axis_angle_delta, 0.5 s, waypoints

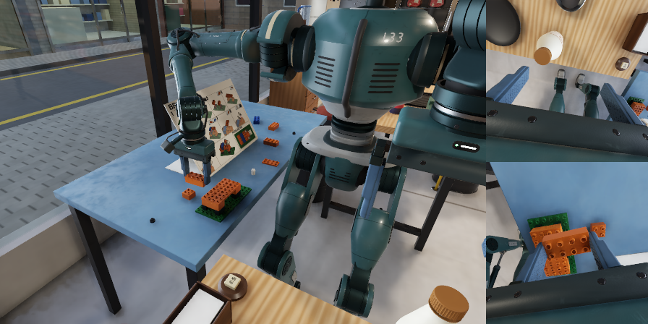R 284 -354 121, 0 0 -100, 6 -100 0, 63. L 512 168 360, 0 0 -100, 0 -100 0, 110. Base. Camera 818 111 575, -75 -43 -50, -50 86 0

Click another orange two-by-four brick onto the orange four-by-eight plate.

right position: -0.6 2.2 -0.1; rotation: 0.09 -0.02 -1.00 3.2; gripper: 5.3
left position: 0.0 0.0 -0.1
